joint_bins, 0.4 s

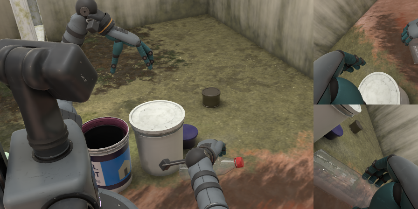R joints 68 9 -84 90 34 -45 24, 471 171 197, 37 15 -92, 37 88 29, 53, tips 15 12 125, 21 80 126, 4 80 125, -12 80 122, -28 76 109. L joints -37 88 96 104 102 -110 8, 297 385 478, 0 0 -100, -98 18 0, 96, tips 15 12 123, 21 -106 124, 4 -106 125, -13 -107 122, -28 -104 102. Torso joints 6. Camera 132 -583 927, 20 83 -52, 95 -28 -9

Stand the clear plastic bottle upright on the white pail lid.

132 138 120 148 101 152 114 100 128 127 128 128 128 128 128 128 128 128 128 128 128 128 128 126 133 125 117 130 132 113 255 128 128 128 128 128 128 128 128 128 128 128 128 128 128 128 128
